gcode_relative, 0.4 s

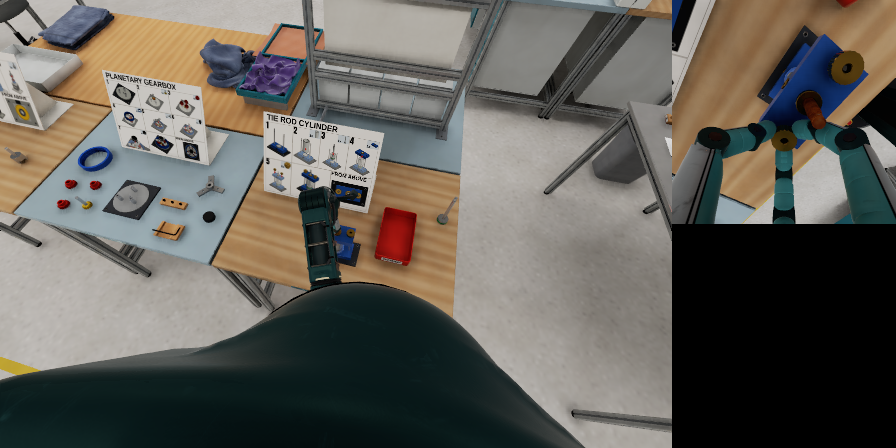R 504 141 958, 0 0 -100, -100 -7 0, 19, tips 0 -18 151, 16 9 152, -16 9 152. Base. Camera 96 15 1720, 48 11 -87, 21 -98 0

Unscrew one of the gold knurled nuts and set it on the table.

G91 G1 X0.0 Y0.0 Z0.0 A0.0 B0.0 C0.0 S25.4
M100 (thumb) 0.0 -10.2 2.6
M100 (index) 12.2 7.3 4.0
M100 (middle) -11.1 6.6 3.8
